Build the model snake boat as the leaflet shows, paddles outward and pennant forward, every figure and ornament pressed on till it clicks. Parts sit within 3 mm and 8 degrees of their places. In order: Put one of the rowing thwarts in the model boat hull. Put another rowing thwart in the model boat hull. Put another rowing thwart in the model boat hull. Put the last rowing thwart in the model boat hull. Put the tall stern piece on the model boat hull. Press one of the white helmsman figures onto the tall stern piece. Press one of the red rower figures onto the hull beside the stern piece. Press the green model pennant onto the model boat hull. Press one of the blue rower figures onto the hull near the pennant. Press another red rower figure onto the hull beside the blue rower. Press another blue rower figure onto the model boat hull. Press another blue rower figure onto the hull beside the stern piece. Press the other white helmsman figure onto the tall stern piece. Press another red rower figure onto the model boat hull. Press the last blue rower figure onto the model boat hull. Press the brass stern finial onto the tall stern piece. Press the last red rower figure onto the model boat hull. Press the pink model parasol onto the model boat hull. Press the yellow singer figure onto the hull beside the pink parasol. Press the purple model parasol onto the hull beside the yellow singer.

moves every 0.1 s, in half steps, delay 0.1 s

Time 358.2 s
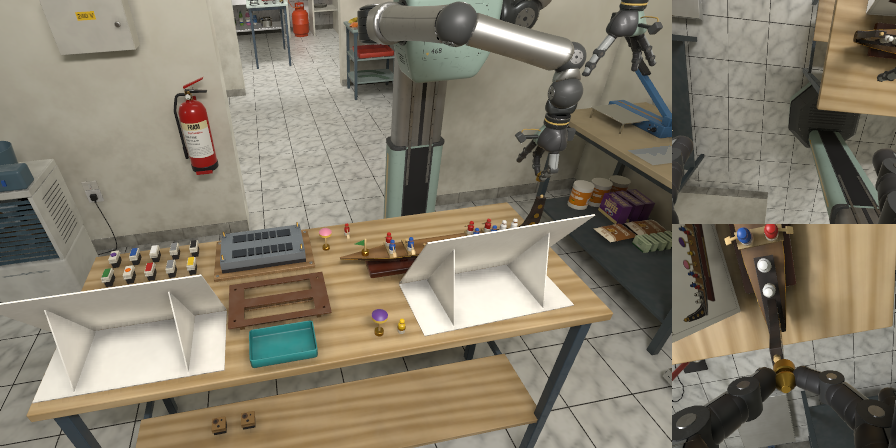C536 R640653510500600504491496599010t500486644i523586642m500514646r477578645e572558531 L685592548500600500402500479126t500576645i523398629m500426647r477398629e695501623

R513518499
R498518501
R494514502
hold
R497502503
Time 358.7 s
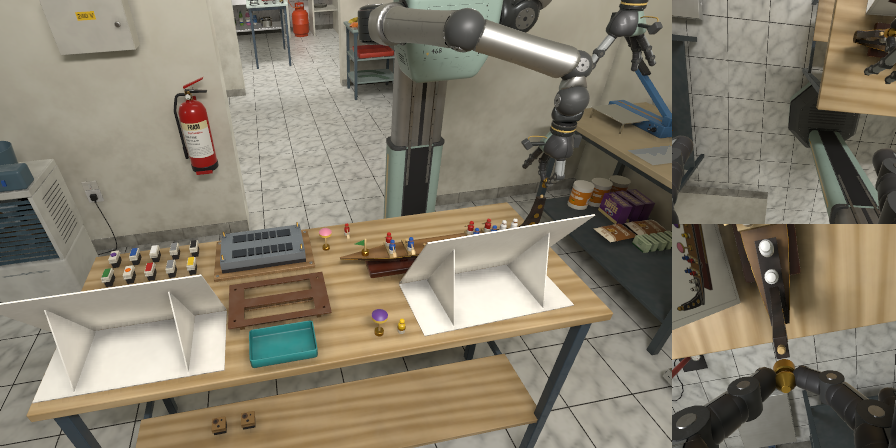C536 R642658509501600504491496599010t500486644i523586642m500514646r477578645e575561532 L685592548500600500402500479126t500576645i523398629m500426647r477398629e695501623

hold
hold
hold
hold
R494496500
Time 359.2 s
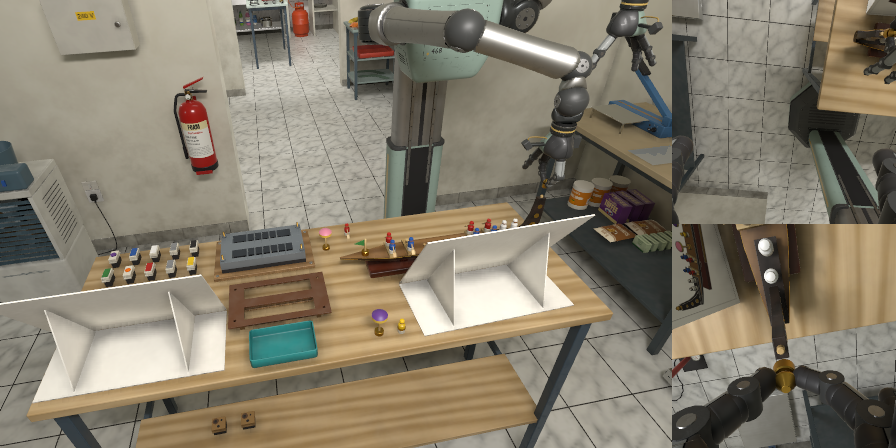C536 R642658510501600504491496599010t500486644i523586642m500514646r477578645e575562532 L685592548500600500402500479126t500576645i523398629m500426647r477398629e695501623

R492496501
R493498503501500502500
hold
hold
R496498502
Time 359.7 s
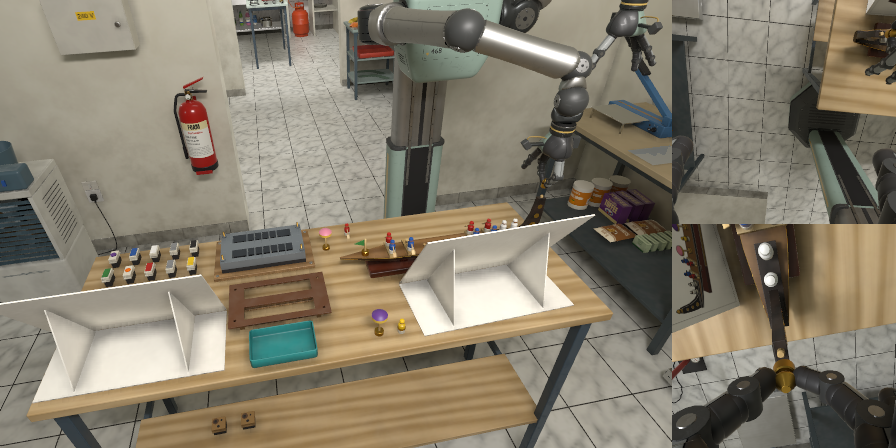C536 R641658510500600504491496599010t500486644i523586642m500514646r477578645e575561532 L685592548500600500402500479126t500576645i523398629m500426647r477398629e695501623

hold
R497506499
R497516499501500497500
R498518501
R496516502
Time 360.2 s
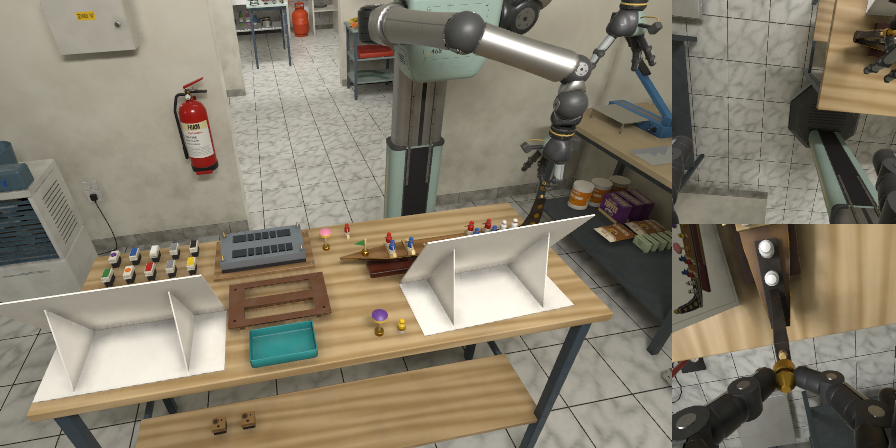C536 R641661509501600505491495599010t500486644i523586642m500514646r477578645e575564532 L685592548500600500402500479126t500576645i523398629m500426647r477398629e695501623

R497512503
R497510503
R497508503
hold
R496500502
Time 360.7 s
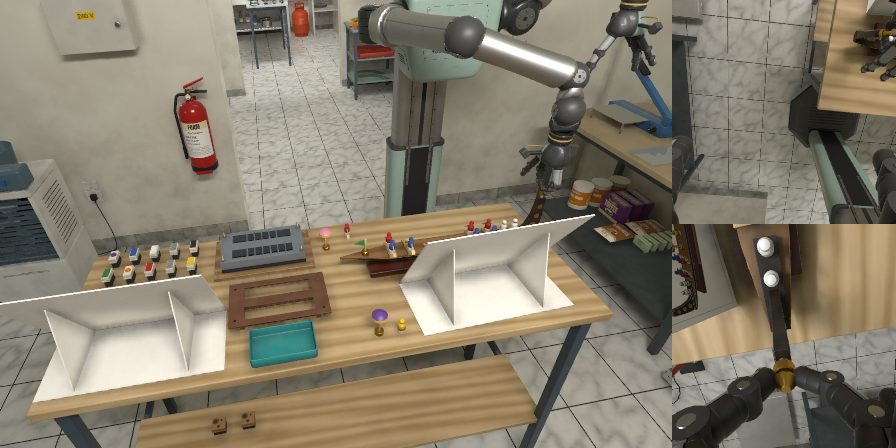C536 R641664509501600505491495599010t500486644i523586642m500514646r477578645e575566532 L685592548500600500402500479126t500576645i523398629m500426647r477398629e695501623

hold
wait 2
R497500503t500521490m500467481r500499500
Rt500522489m500466479
R496502502m500465479
R496502502
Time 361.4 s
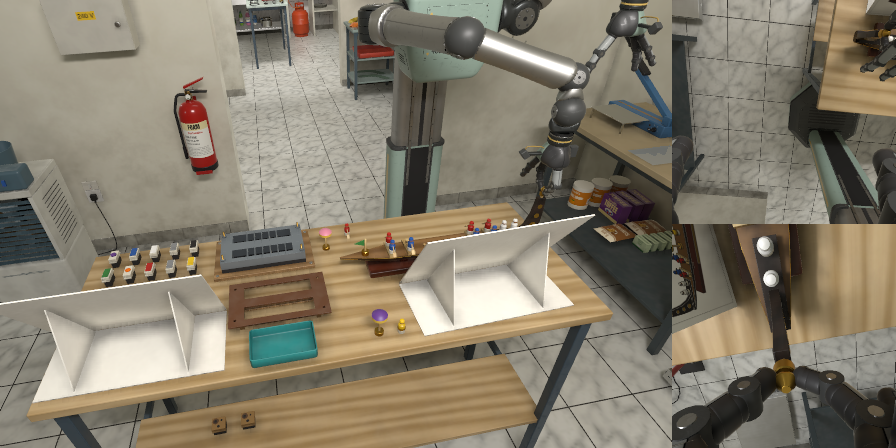C536 R641664509501600505491495599009t500487644i523586642m500513646r477577645e576566532 L685592548500600500402500479126t500576645i523398629m500426647r477398629e695501623

R497502503
R497502503
R496502502
R496504502
R497504503
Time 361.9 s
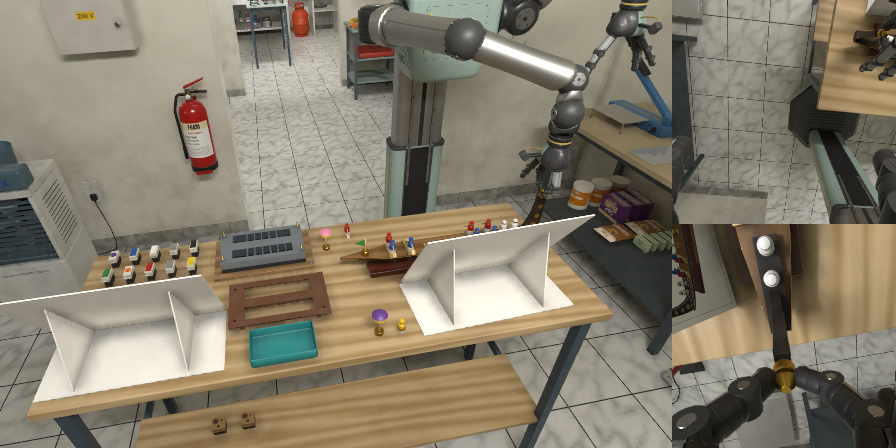C536 R641666509501600505491495599009t500487644i523586642m500513646r477577645e576567532 L685592548500600500402500479126t500576645i523398629m500426647r477398629e695501623

R497504503
R496504502
R496506502
R497508503
R497510503
